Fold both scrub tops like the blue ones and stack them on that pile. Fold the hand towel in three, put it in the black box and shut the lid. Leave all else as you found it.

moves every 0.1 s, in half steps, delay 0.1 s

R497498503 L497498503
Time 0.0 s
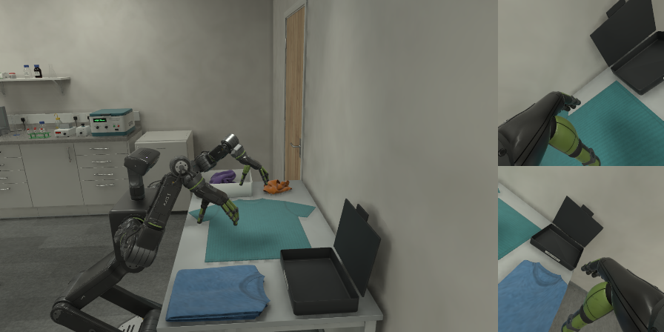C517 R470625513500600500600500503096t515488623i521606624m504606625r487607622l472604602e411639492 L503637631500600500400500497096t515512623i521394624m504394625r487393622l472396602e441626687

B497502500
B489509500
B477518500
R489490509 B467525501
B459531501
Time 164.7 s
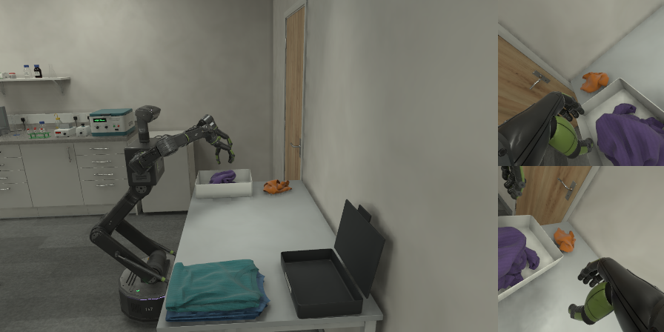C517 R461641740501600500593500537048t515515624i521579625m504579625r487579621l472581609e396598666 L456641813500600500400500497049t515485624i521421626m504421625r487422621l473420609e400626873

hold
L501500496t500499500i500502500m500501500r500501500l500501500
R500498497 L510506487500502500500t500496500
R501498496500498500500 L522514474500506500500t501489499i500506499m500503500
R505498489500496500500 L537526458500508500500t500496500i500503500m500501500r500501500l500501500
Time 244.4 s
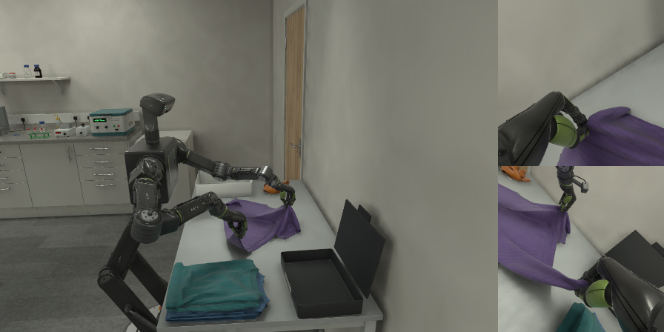C517 R485673579512599506590487542000t515547623i522552626m505547626r487547622l473549610e414623502 L549680667512599503402512481000t515465624i522451625m508451625r488453622l472451609e458647707

R530430495505502489500 L477416528501500487500
R530426495505502489500 L475420532503500489500t505461479i496523488
R530422495504502490500 L474422533503500489500
R527420495504502490500 L471422533503500489500m497511494
R525418496505502489500 L470422535503500489500t505460479
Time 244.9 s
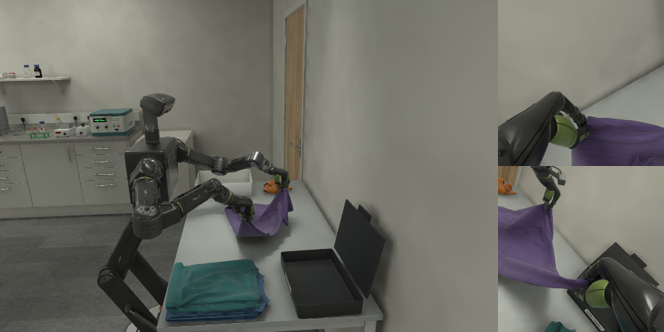C517 R494654577522597510589476540000t515547623i522552626m505547626r487547622l473549610e416619502 L543659675523597505405524482000t515465624i522451625m508451625r488453622l472451609e456643718

R522416494505502489500 L470420535503500489500e491474538
R521416492505502489500 L470420532503500489500m499512494e493472537
R518416492505502489500 L471420528503500489500e494474530
R514416497504502490500 L472420526503502489500e496474524
R514418497504504487500 L475416523501502487500e498472523
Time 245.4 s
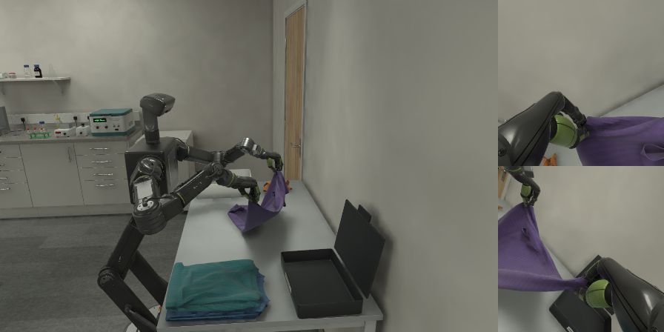C517 R501632575532594514586465536000t515547623i522552626m505547626r487547622l473549610e418616502 L536637683534594507408535483000t515465624i522451625m508451625r488453622l472451609e453637728

R513422495504504487500 L478418520501502487500e500472517
R510422495504502487500 L476416519501502487500e500468517
R507420496505502486500 L475416518501502487500
R505422494505504486500 L474418519501502487500
R504420496504504487500 L472418518502502486500
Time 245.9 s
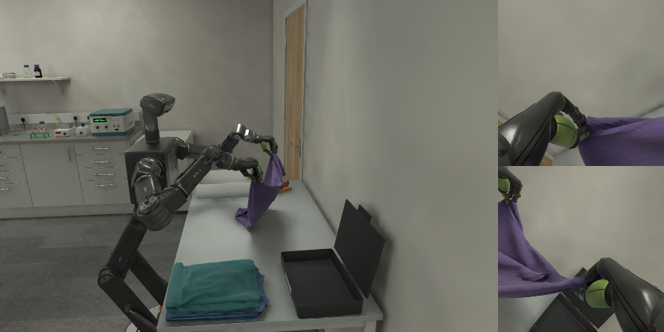C517 R505611574543589517583454532000t515547623i522552626m505547626r487547622l473549610e422613503 L530615688545589507413546485000t515465624i522451625m508451625r488453622l472451609e452629734

R504420496504504487500 L472416518502502486500
R505422494504502487500e519482507 L472418518501502487500
R505424494504502487500 L472418518503502489500
R507422496505504486500 L472416518502502486500
R507420496505504486500t505533480 L472414515502502486500
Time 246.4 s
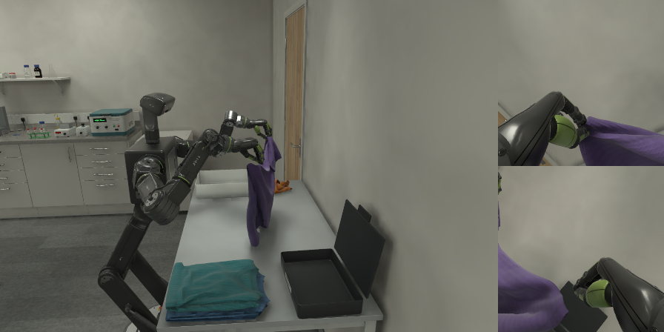C517 R507590572554582518577443528000t515547623i522552626m505547626r487547622l473549610e427609505 L524593693556582508419557487000t515465624i522451625m508451625r488453622l472451609e453620737

R505418494504502487500 L472412515502502486500
R504420493504502487500 L472412512501502487500
R501422493504504487500t500499500i499497499m499502499r500504500l500504500 L473412513501502487500
R501420493505504486500 L472412512502502486500
R503418491505504486500t501502499i499495498 L471414511502502486500
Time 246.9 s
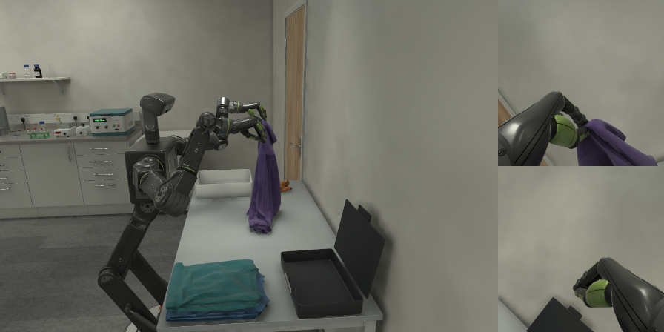C517 R509568570564575520571433523000t515546623i522553626m505548625r488548622l473551610e435604508 L518570696566575508426567490000t515465624i522451625m508451625r488453622l472451609e454610737

R501420490504504487500t502520491i498486494m500496497e519486509 L472414509502502486500e500454500
R500420492504502487500t504528486i498482492m500493496e520470516 L473414508502502486500e499452499
R500420492504504487500t504530484i497480491m500492496 L472416506502502486500
R497422492504504487500t505526486i498481491m501493496 L473420505501504487500
R498438493504502490500t504518491i500484493m501495497 L479436505500502489500
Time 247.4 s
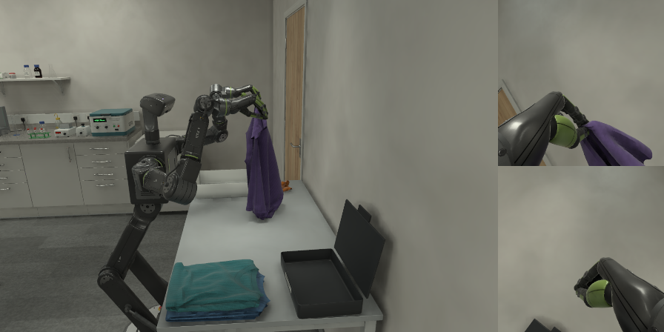C517 R511549568572567521564425519000t513548622i520553626m503549625r487551622l473553610e441597513 L512549698574566508434575493000t515465624i522451625m508451625r488453622l472451609e454597737

R498452496503502491500t503515493i497487494m501496497 L483452503501502490500
R497474497t504521489i496485493m500494497 L490474502
R497490500t505524487i497481492m501493496
R497498500501500499500t506525486i500479491m501492496
Rt505522488i501480491m501493496
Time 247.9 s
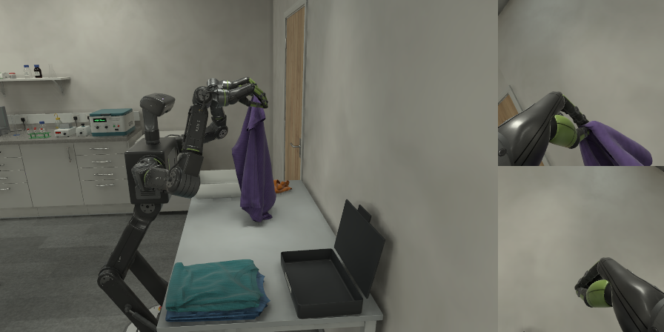C517 R511539567576562521560421517000t514549622i520554626m504550625r487551622l473553610e443592516 L509539699578562507439579494000t515465624i522451625m508451625r488453622l472451609e454592735

R497498500t504519491i498484493m501494497
Rm501494497
Rt505523488i498482492m501493496
Rt505522489i500481492m501493496
Rt505519490i500482493m501494497 L497496500
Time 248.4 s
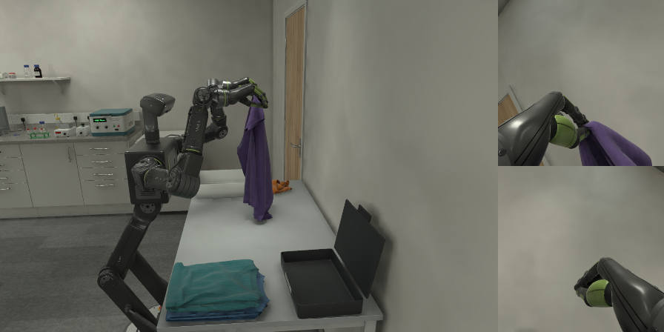C517 R511539567576562521559421516000t514550622i521554626m504550625r487551622l473553610e443593516 L509539699579561507439579494000t515465624i522451625m508451625r488453622l472451609e454592735

hold
hold
Rt503516492i497485493
Ri497486494
Rt503517492i497485494
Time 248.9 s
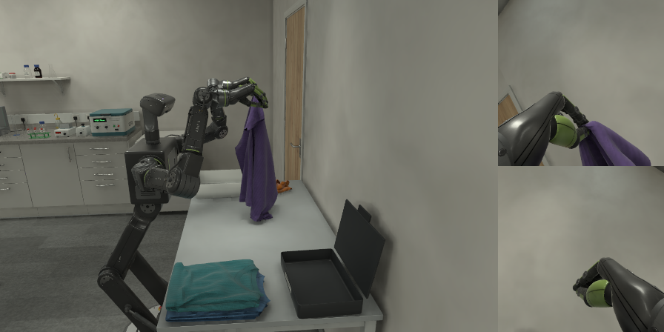C517 R511539567576562521559421516000t514550622i522553626m504550625r487551622l473553610e443593516 L509539698578562507439579494000t515465624i522451625m508451625r488453622l472451609e454592735

Rt504521489i498482492m500493496
Rt504519490i498483492
Rt504515493i498485494m501495497
Rt504517491i497487494m501494497
Rt504520489i497485493
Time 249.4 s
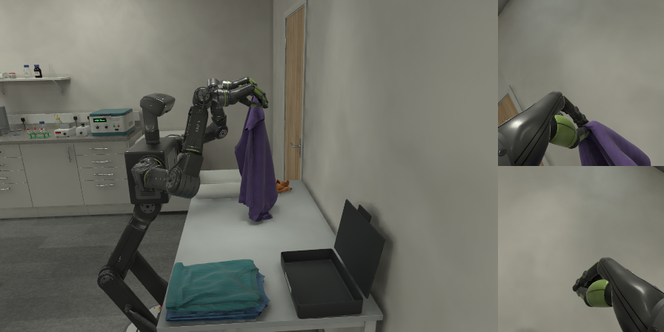C517 R511539567576562521559421516000t514550622i522552626m504550625r487551622l473553610e443593516 L509539698579561507439579494000t515465624i522451625m508451625r488453622l472451609e454592735

Ri498482492m501493496
R496502502t504519490i497485493m501494497r500501500
R493518502499496501500t504502498i500498498m500505500r499510501l497510502
R490540502497494506500t503473504i501521501m499524502r499522502l497522503
R487564505495490509500t502455503i503535500m499532501r500532500l499530500
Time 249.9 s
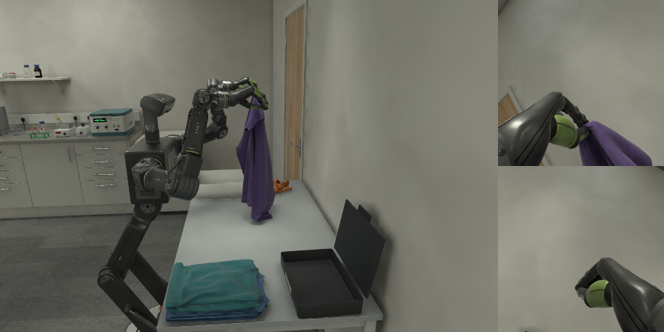C517 R510542567575562522560422518000t512551621i519555626m503552625r487556623l471558611e443594515 L509539699578562507439579494000t515465624i522451625m508451625r488453622l472451609e454592735

R485578507496486510500t502457504i501529500m501529501l501526497
R483586512495486511500t500473500i501520499m502516499
R484586517495486511500t501490499i501507499m502510499r501509499l502508498
R484584520495484511500r500506499l501507498e458528474
R484582520495484511500i500501499l500507498e458524480
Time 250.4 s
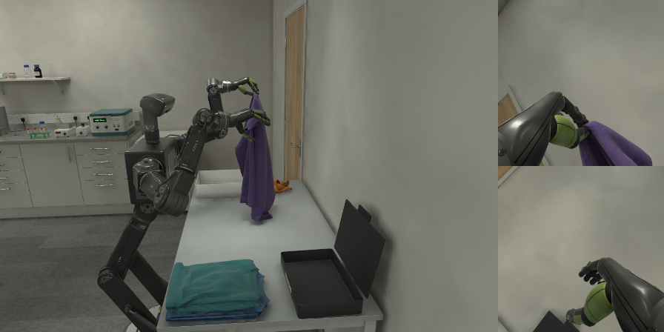C517 R507564570566570528564429529068t515505625i521589626m504587626r488587622l473586610e434604508 L509539698578562507439579494000t515465624i522451625m508451625r488453622l472451609e454592735

R482580522495486511500e466524484
R482580525495486511500e469520487
R484580526495484511500
R485582527493484513500
R484584529493484513500
